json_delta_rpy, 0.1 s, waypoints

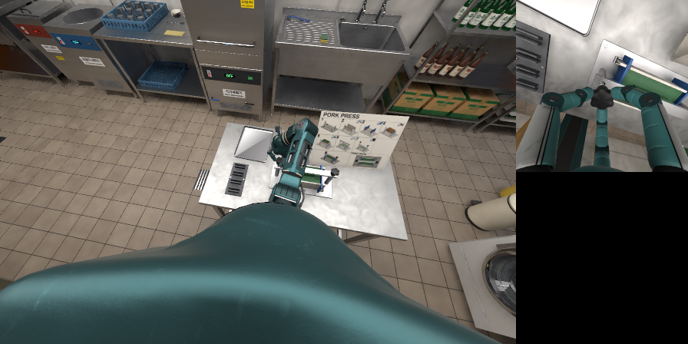R 555 -15 166, 0 0 -100, -14 -99 0, 30, tips 0 -23 152, 21 12 152, -19 11 152. Base. Camera 94 11 865, 47 8 -88, 17 -99 0

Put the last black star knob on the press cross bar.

{"arm": {"position": {"x": 0.3, "y": -1.3, "z": -3.9}, "rotation": {"roll": 0.0, "pitch": -0.2, "yaw": -0.7}, "grip": 0.10, "thumb": {"thumb_x": 0.0, "thumb_y": 12.1, "thumb_z": -5.0}, "index": {"index_x": -13.2, "index_y": -7.1, "index_z": -6.1}, "middle": {"middle_x": 13.0, "middle_y": -11.0, "middle_z": -7.1}}, "base": {"forward": -0.8, "left": 0.0, "turn_left": 0.0}}
